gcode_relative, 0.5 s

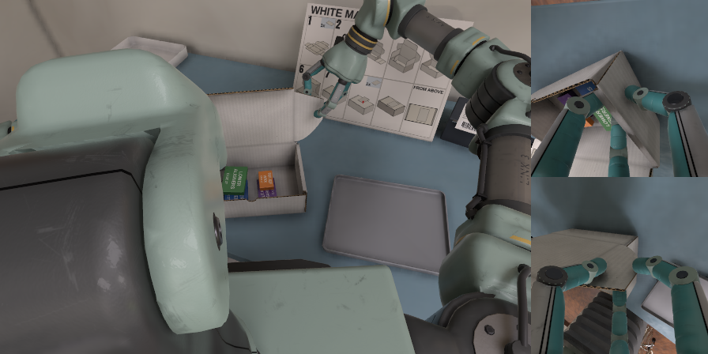R 600 -155 1042, -5 47 -88, -53 -76 -38, 35, tips 0 -25 146, 22 13 146, -22 13 146. L 464 119 918, 1 -31 -95, -4 95 -31, 3, tips 0 15 145, 5 -4 146, -5 -5 146. Base. Camera -13 -47 1511, 65 3 -76, -3 -100 -6

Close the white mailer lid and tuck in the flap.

T1 G91 G1 X-15.8 Y3.1 Z0.9 A0.2 B-0.4 C-16.8 S19.5
T1 M100 (thumb) 0.0 6.1 0.0
T1 M100 (index) -6.4 -4.5 0.1
T1 M100 (middle) 6.6 -4.5 0.1
T2 G91 G1 X0.0 Y0.0 Z0.0 A0.0 B0.0 C0.0 S25.5
T2 M100 (thumb) 0.0 0.2 1.1
